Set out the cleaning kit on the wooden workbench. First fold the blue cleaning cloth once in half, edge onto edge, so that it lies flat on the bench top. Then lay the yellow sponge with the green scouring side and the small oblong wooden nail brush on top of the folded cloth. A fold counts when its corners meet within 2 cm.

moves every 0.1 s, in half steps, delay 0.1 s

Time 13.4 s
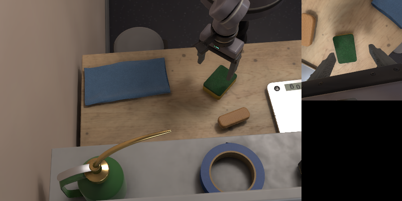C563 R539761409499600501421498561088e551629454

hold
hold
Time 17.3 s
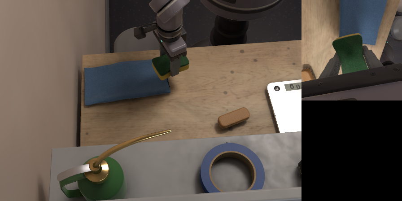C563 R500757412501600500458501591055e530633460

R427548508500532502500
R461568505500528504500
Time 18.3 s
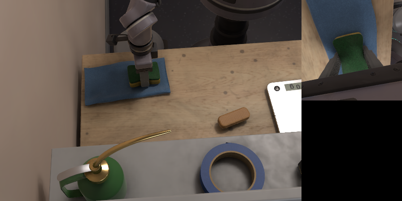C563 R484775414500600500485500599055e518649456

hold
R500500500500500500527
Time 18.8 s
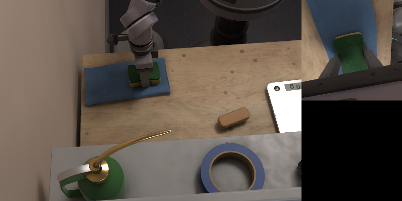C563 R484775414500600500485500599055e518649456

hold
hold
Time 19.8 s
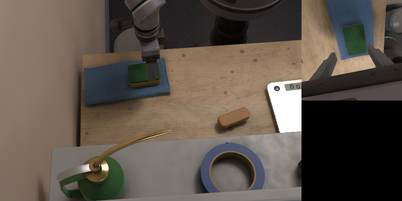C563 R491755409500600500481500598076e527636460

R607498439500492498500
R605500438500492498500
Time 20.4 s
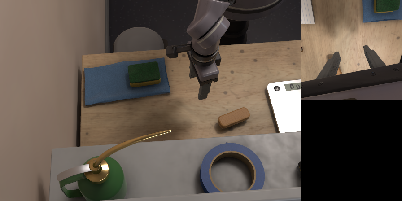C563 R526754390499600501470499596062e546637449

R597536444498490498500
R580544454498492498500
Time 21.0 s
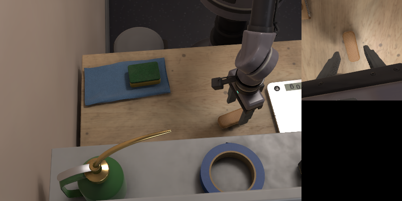C563 R551764376500600501463499593062e558649439

hold
R496526500
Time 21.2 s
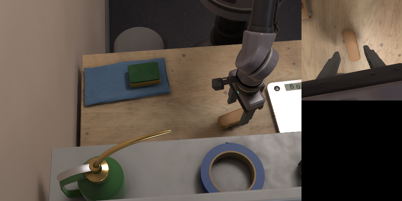C563 R551764376500600500463500593062e558649439

R492552499500498500500
R494556500
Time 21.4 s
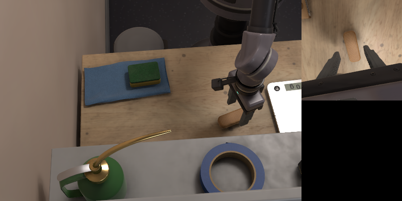C563 R551767376500600500463500593062e558650439

R498548500
R500528500
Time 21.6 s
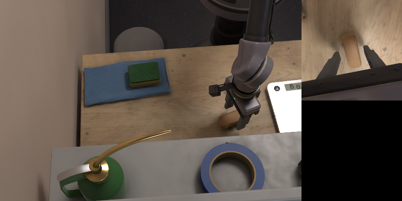C563 R550773376500600501462499593062e557655437

hold
hold
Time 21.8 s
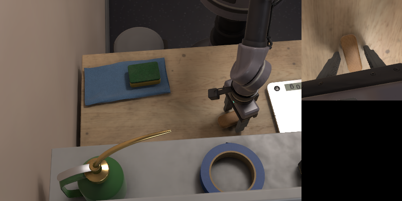C563 R550777376500600501462499593062e557657436

R500498500498500500468
hold
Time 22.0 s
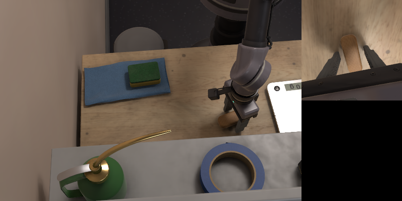C563 R550777376500600500462500593062e557657436

hold
hold
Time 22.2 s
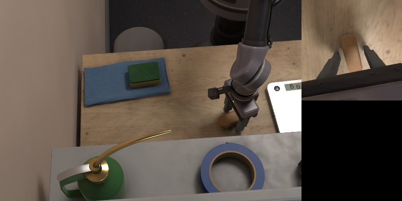C563 R550777376500600500462500593052e557657436

hold
hold
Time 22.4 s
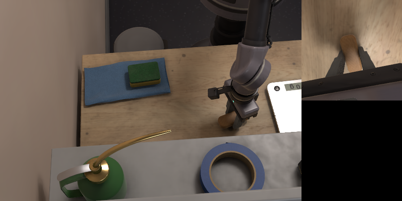C563 R550777376500600500462500593035e557657436

R500498500
R500480500
R500458500
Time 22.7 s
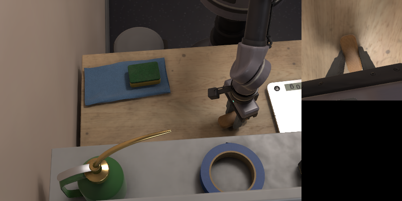C563 R550776376500600500462500593035e557656436

R500450502
R500452500
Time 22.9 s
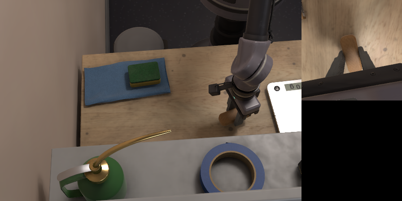C563 R550770376500600499462501593035e557653438

R500472500
R500492500502500500500
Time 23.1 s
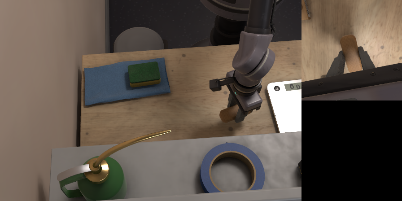C563 R550766376500600499462501593035e557650439

hold
hold
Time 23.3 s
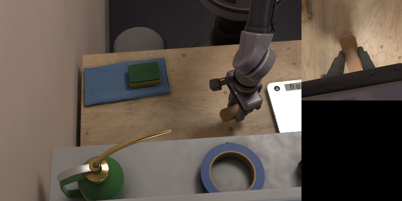C563 R550765376500600500462500593035e558649439

R469480511500502500500
R436462523500504500500
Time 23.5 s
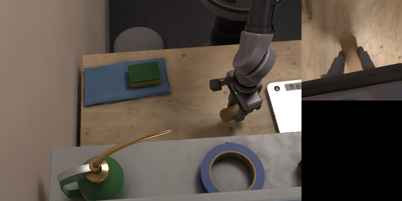C563 R549765376500600500462500593035e558650439

R415456533500506500500
R403460536502508500500
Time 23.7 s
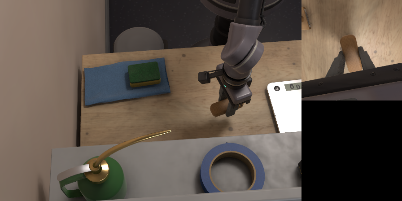C563 R540760379500600499464501593035e554646442

R397468538502508500500
R392478539502508502500
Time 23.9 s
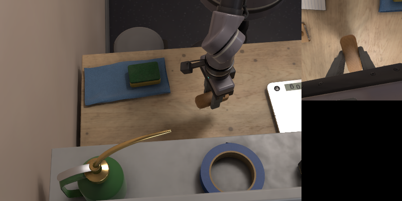C563 R529756383501600499467501594035e548642445

R390488541502506502500
R390496541502506502500
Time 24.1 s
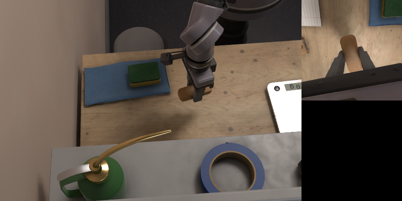C563 R517754387500600500470501595035e542640448

R390500539500508502500
R388502541500508502500
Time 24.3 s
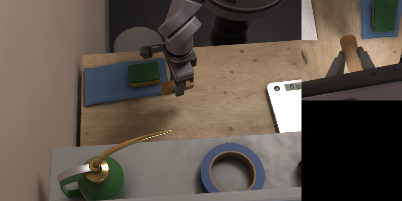C563 R505753392501600500472500596035e536641450

R388500541500506502500
R390500541502506502500
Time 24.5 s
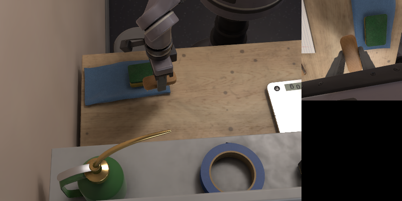C563 R493754396501600500475501597035e530642453

R390500539502506502500
R390502539500506502500
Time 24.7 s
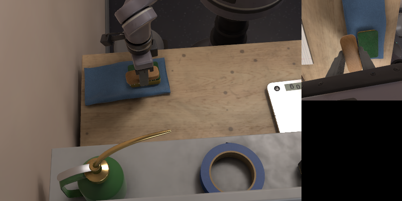C563 R481754400500600500477500597035e523645455

R392512541500508502500
R401528536500508502500
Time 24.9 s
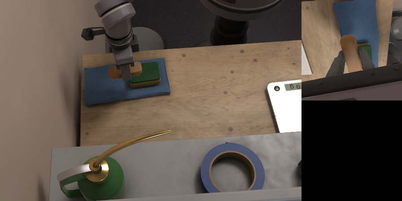C563 R469754405501600500479500598035e517649458

R430556524500508502500
R463578513500506502500
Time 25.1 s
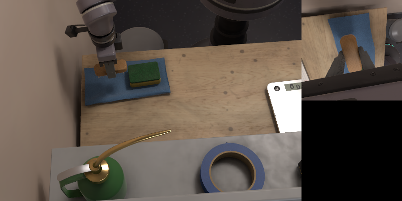C563 R458758408501600500483500598035e511655459

R486568503500504502500
R496546500
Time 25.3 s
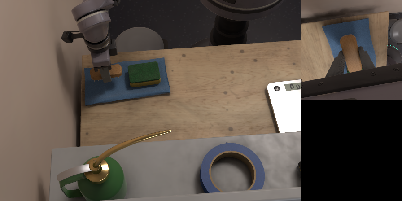C563 R456767410501600501485500599035e507663459

R500534500
R502528500
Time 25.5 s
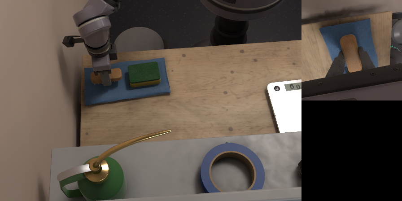C563 R455771410501600501485500599035e507666458

R502516498
hold
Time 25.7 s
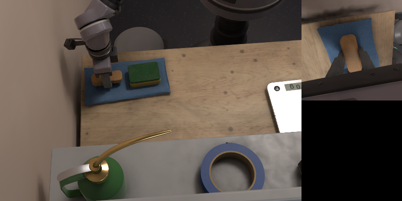C563 R456774410500600500485500599035e506668458

hold
R500500500500500500527
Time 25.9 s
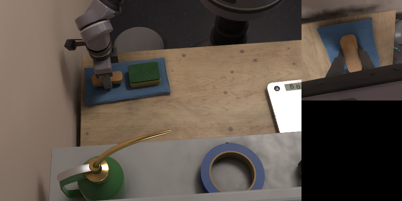C563 R456774409500600500485500599035e506668458

hold
hold
hold
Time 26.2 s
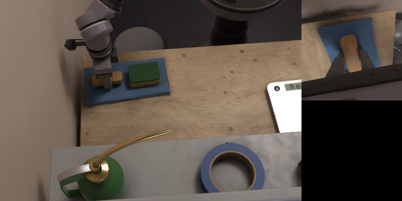C563 R456774409500600500485500599035e506668458

hold
hold
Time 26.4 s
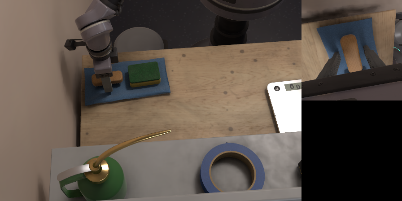C563 R456774409500600500485500599062e506668458

R500494500
R500466500
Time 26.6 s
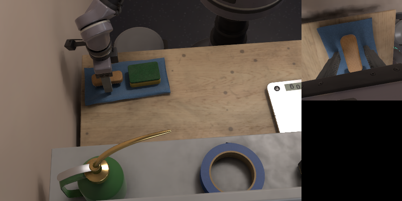C563 R456774409500600500485500599062e506669458

R500436500
R504416504
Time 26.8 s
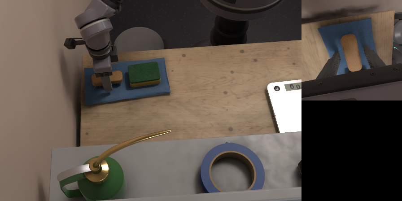C563 R456771409500600500485500599062e507666458

R509410509
R519404518
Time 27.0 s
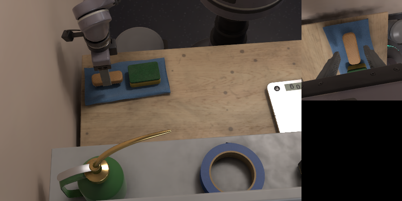C563 R456762410500600500485500599062e508660460

R524400524
R524412524
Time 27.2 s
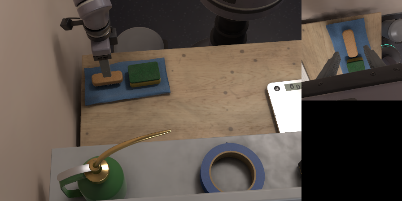C563 R458751411499600500485500599062e511651462

R520434520
R513466511
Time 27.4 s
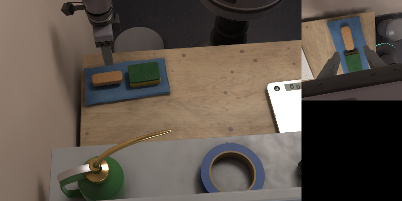C563 R460741414499600499485501599062e514642465

R506490504
hold
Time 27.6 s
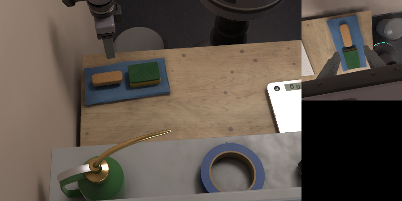C563 R462737415499600500485500599062e516639467

hold
hold
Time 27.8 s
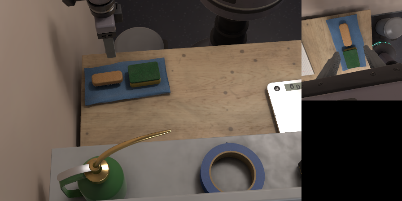C563 R462737415500600500485500599062e515639467

hold
hold
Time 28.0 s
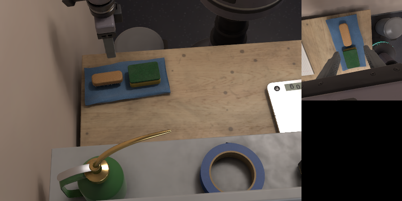C563 R462737415500600500485500599062e515639467

hold
hold
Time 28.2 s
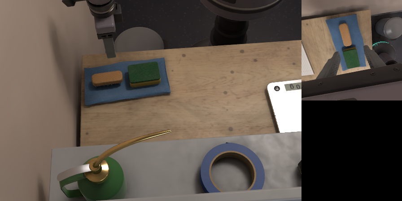C563 R462737415500600500485500599062e515639467

hold
hold
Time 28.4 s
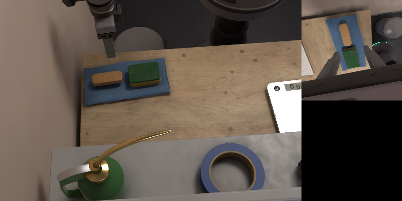C563 R462737415500600500485500599062e515639467

hold
hold
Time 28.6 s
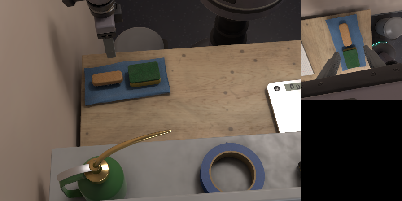C563 R462737415500600500485500599062e515639467

done
